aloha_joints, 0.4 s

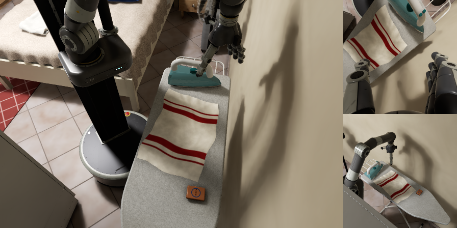R joints -32 24 17 88 -31 82 -63, 463 404 1173, 0 0 -100, 0 100 0, 152, tips 0 -92 176, 30 90 178, 0 90 178, -30 90 178. Torso joints 831. Camera 934 -117 1763, -50 32 -81, 54 84 0
[-0.560, 0.421, 0.302, 1.537, -0.538, 1.424, -1.095, 1.00, 0.000, -0.092, 0.176, 0.030, 0.090, 0.178, 0.000, 0.090, 0.178, -0.030, 0.090, 0.178, 0.831]

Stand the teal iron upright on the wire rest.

[-0.563, 0.411, 0.312, 1.567, -0.532, 1.401, -1.103, 0.90, 0.000, -0.080, 0.176, 0.030, 0.078, 0.178, 0.000, 0.078, 0.178, -0.030, 0.078, 0.178, 0.831]
